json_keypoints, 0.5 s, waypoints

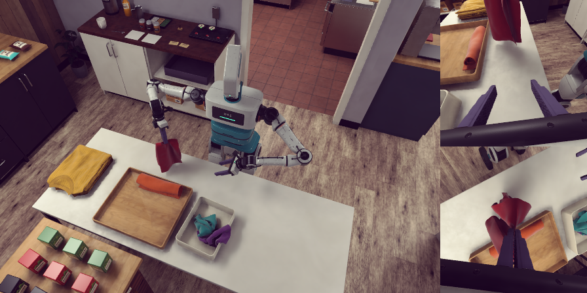R 353 -336 276, 19 19 -96, 55 79 26, 3. L 327 16 132, 4 -77 -64, -100 -5 0, 77. Base. Camera 1372 454 1721, -59 -24 -77, -38 93 -1
{"right": {"points": [330.8, -358.4, 392.1, 346.6, -345.1, 273.3, 359.4, -326.8, 279.3]}, "left": {"points": [323.0, 107.8, 208.6, 279.1, 13.3, 132.0, 375.5, 18.0, 131.8]}, "base": [0.0, 0.0, 0.000]}

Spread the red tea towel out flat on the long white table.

{"right": {"points": [330.2, -358.6, 392.3, 347.1, -343.9, 273.9, 358.1, -328.1, 279.1]}, "left": {"points": [322.1, 107.1, 208.6, 278.3, 12.7, 131.9, 374.7, 17.3, 131.8]}, "base": [-0.3, 0.0, 0.006]}
